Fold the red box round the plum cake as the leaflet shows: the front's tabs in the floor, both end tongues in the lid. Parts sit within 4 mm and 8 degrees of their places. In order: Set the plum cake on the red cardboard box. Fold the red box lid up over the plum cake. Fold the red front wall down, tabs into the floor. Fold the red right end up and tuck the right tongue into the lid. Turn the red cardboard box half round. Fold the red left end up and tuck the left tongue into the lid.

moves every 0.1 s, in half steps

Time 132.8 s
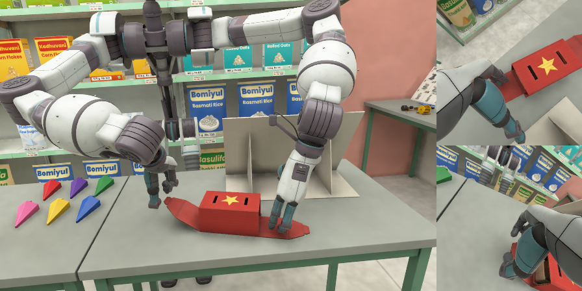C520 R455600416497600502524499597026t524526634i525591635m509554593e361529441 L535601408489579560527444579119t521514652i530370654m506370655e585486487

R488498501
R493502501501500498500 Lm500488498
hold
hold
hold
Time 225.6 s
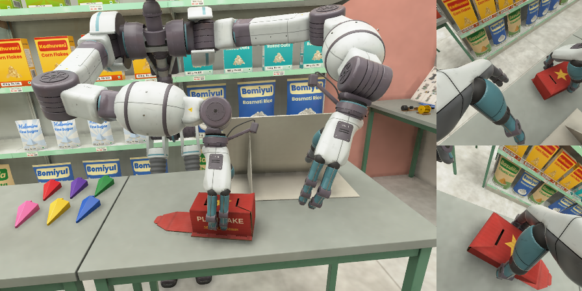C520 R497602403502598522481522404088t521502654i530610655m505611655e388526438 L550578396475588540531468590119t521514652i530370653m506369655e595488503

R501502503498500504500
R501502503498500504500
R502502501498500504500
R502502501
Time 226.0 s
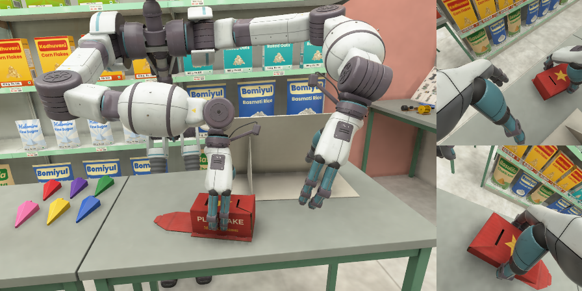C520 R497603403499598521481520404088t521502654i530610655m505611655e390526438 L550578396475588540531468590119t521514652i530370653m506369655e595488502

hold
R498500499
hold
hold
hold
hold
hold
hold
hold
R500502500
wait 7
R500498500
hold
hold
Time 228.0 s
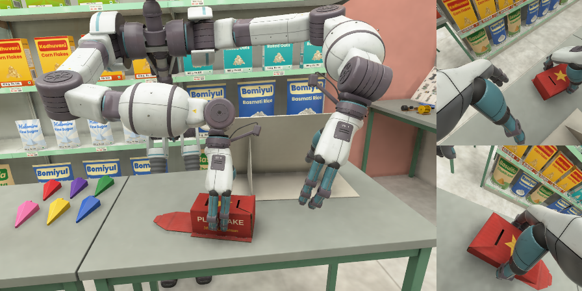C520 R497603403499598520481520404088t521501654i530610655m505610655e390527438 L550578396475588540531468590119t521514652i530370653m506369655e595488502

hold
R500498500
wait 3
R500500500t501512501i500488500
Rt500505501i500495500m500498500
Rt500499500i500501500m500501500
hold
Ri500501500m500501500
Rt500500501m500501500
Rt500499500i500502500m500502500
Rt500495500i500507500m500507500
Rt500491498i500509500m500513500
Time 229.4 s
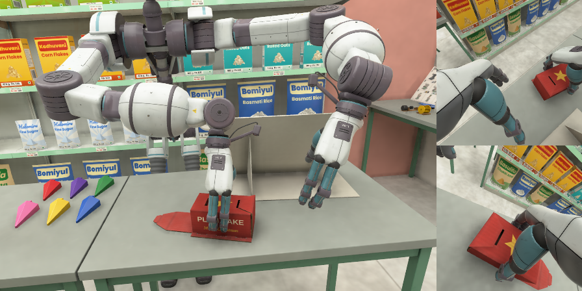C520 R497603403499598521481520404097t521497654i530615655m505614655e390527438 L550578396475588540531468590119t521514652i530370653m506369655e595488503

Rt500488498i500512500m500514500
Rt500492498i500510499m500511500
Ri500507499
hold
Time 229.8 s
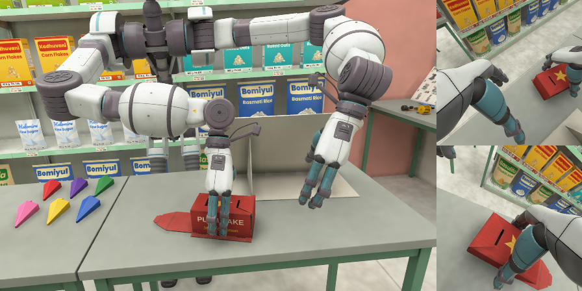C520 R497603403499598521481520404119t521486652i530629654m505629655e390527438 L550578396475588540531468590119t521514652i530370653m506369655e595488502

hold
hold
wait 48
R488500501 L491498504
R476500503498500499500 L484494510503502499500
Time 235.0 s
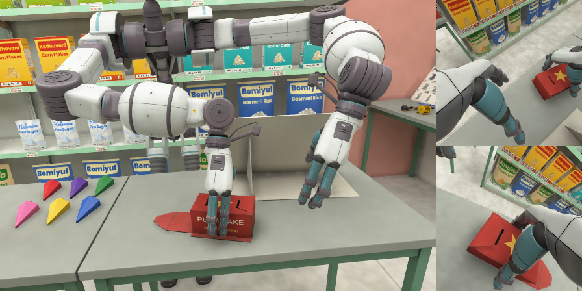C520 R497603403499598521481520404119t521486652i530628654m505630655e389527438 L550578396475588540531468590119t521514652i530370653m506369655e595488503

R468498506 L478492513504502497500
R462498508 L473492513504502497500
R457498510499502502500 L470494514505502498500
R453500512497502501500e453494499 L468496515505502498500
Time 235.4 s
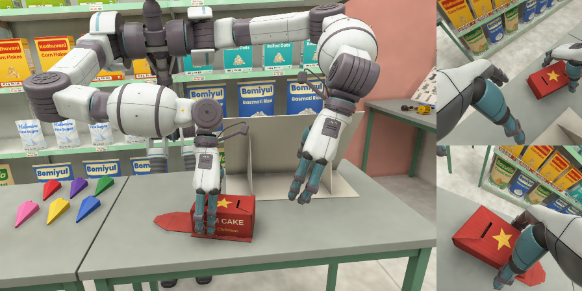C520 R488603405499598519480518404119t521486652i530628654m505630655e381527438 L544577399477587543531465588119t521514652i530370653m506369655e595487503

R449500512 L464498513505502498500
R447498511 L461496514506502496500
R445498510500500500500 L459496515506504496500e493486487
R444498512497500501500 L461498516506504496500
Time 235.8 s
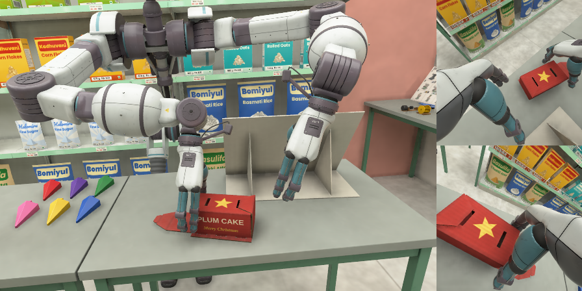C520 R477602407500598517480517403119t521486652i530628654m505630655e369526438 L536576402480586547532460586119t521514652i530370653m506369655e594485501

R444502514493502501500e445494506 L460500513506502496500
R443502516491502500500 L459498511505502498500
R444506517488502501500 L460500509507504499500
R446508518488504501500e452500511 L463506511508504497500
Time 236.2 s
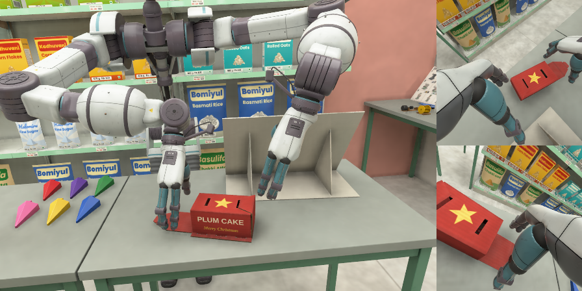C520 R465603410500599510479510403119t521486652i530628654m505630655e357526440 L528576405483584551533456583119t521514652i530370653m506369655e592484497

R449510517488504501500 L462510508509502496500
R453508514488502501500 L463512506507502495500
R459512515491502500500 L468518506507502495500
R464512513491502500500 L474518507506502496500
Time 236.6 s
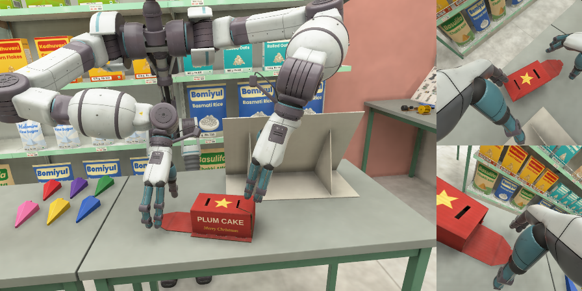C520 R455605414500600502477502403119t521486652i530628654m505630655e348527443 L520578407487582556533450580119t521514652i530370653m506369655e588484492

R469512509493502501500e475500510 L477516506506502496500e484496478
R475512505495502502500 L480514503505502498500
R484508501 L488508501
L496506503501500498500
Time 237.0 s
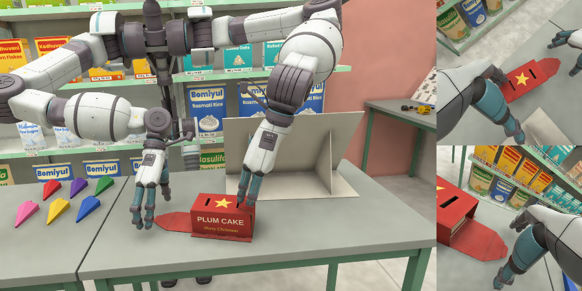C520 R449607415500600497475497403119t521486652i530628654m505630655e343528445 L516581408489580560533446578119t521514652i530370653m506369655e586484488

hold
hold
hold
hold
R498500499
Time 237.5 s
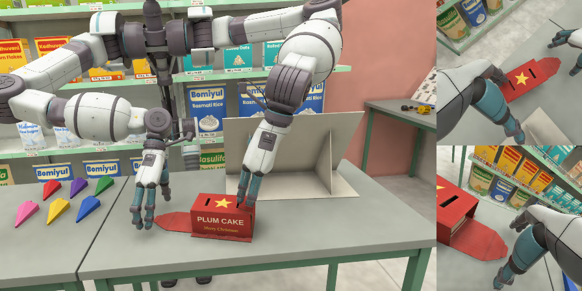C520 R449607415499600497475497403119t521486652i530628654m505630655e344528445 L516581409490580559533446578119t521514652i530370653m506369655e586483488

hold
R500500500498500499500
hold
Ri498502499m500486501
